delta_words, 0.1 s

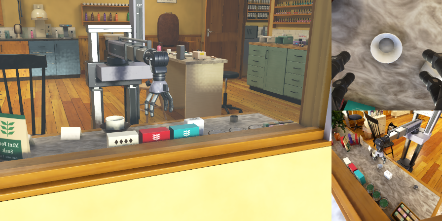R -30 406 1490, 0 100 0, 71 0 71, 104, tips 19 -60 147, 18 60 147, -18 60 147, -18 -60 147. Camera 537, 0 26 97, 100 0 0

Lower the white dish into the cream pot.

R down 10 open 1t500500500i500501500m500500500r500499500
